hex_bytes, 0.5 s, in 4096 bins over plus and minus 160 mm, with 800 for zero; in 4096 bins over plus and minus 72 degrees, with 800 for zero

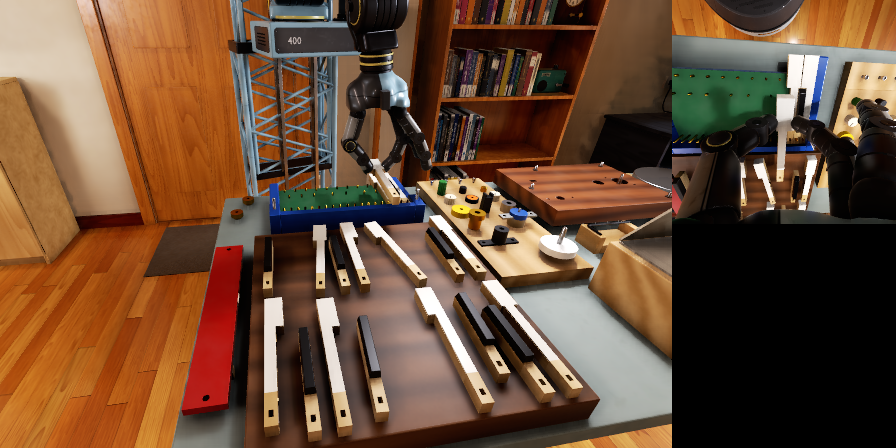R 87 261 696, 8 100 2, 98 -8 17, 17, tips 0 -21 175, 30 102 173, 0 19 177, -30 95 176. Camera 337, 1 51 86, 100 -1 0

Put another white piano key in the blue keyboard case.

A277BB8CF800800800FC58008008008007CA815800800800800800800
